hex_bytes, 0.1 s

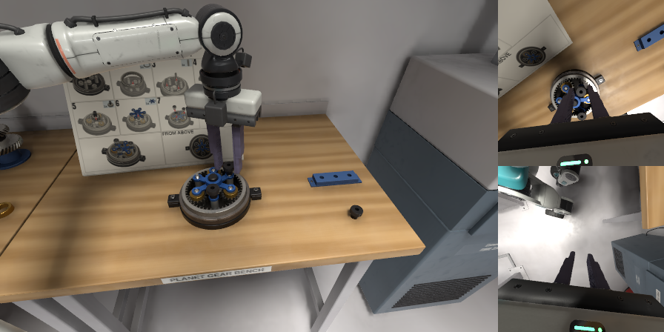R 376 305 12, 0 100 0, 28 0 96, 30. L -45 333 399, 0 100 1, 96 0 -28, 33. Base. Head 22 40. Camera 1272, 0 65 76, 100 0 0

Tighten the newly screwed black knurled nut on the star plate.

800800800800800800C378018008008047F3560BD3800800800800800
